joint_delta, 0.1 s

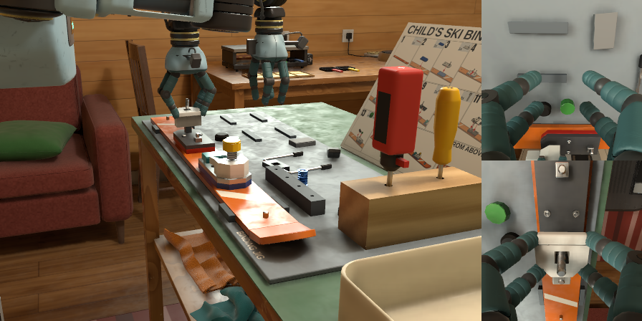R joints 83 -9 -92 83 -97 89 92, 354 115 909, 0 0 -100, -100 -1 0, 41, tips 20 -28 130, 19 29 131, -19 25 130, -19 -24 130. L joints 89 30 -92 82 -90 86 -38, 534 99 930, 0 0 -100, 0 -100 0, 39, tips 19 28 131, 19 -28 131, -19 -28 131, -19 28 131. Torso joints 681. Base. Camera 89 -955 1140, 32 90 -30, 94 -34 0

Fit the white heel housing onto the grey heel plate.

R486501485498488485499485t499530488i502455475m502461479r502537481 L500500500501500500500501t500500500i500499500m500500500r500500500 B500500500
